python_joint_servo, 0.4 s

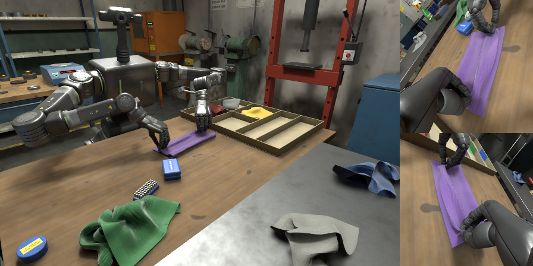R joints 80 52 -71 127 64 -64 28, 446 -95 827, 3 3 -100, 68 73 5, 0, tips 13 41 124, 21 55 126, 3 56 126, -13 47 121, -27 49 109. L joints 86 58 -78 126 68 -57 25, 453 128 827, 3 -4 -100, -69 72 -5, 0, tips 16 -45 122, 16 -60 127, 3 -53 125, -12 -49 122, -28 -51 109. Torso joints 170. Base. Camera 1167 -585 1272, -64 64 -42, 71 70 -2
right.servo_j([1.402, 0.899, -1.244, 2.214, 1.110, -1.112, 0.491])
right.gripper.move(0.000)
right.move_thumb(0.013, 0.041, 0.124)
right.move_index(0.021, 0.055, 0.126)
right.move_middle(0.003, 0.056, 0.126)
right.move_ring(-0.013, 0.047, 0.121)
right.move_little(-0.027, 0.049, 0.109)
left.servo_j([1.507, 1.013, -1.363, 2.197, 1.194, -0.999, 0.428])
left.gripper.move(0.000)
left.move_thumb(0.016, -0.045, 0.122)
left.move_index(0.016, -0.060, 0.127)
left.move_middle(0.003, -0.053, 0.125)
left.move_ring(-0.012, -0.049, 0.122)
left.move_little(-0.028, -0.051, 0.109)
torso.move(0.170)
base.move(0.000, 0.000, 0.000)

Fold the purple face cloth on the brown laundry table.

right.servo_j([1.395, 0.902, -1.247, 2.213, 1.104, -1.106, 0.489])
right.move_thumb(0.017, 0.054, 0.119)
right.move_index(0.020, 0.044, 0.122)
right.move_middle(0.004, 0.049, 0.123)
right.move_ring(-0.013, 0.048, 0.121)
left.servo_j([1.520, 1.019, -1.394, 2.197, 1.187, -0.978, 0.432])
left.move_thumb(0.019, -0.070, 0.110)
left.move_index(0.019, -0.038, 0.118)
left.move_middle(0.004, -0.046, 0.121)
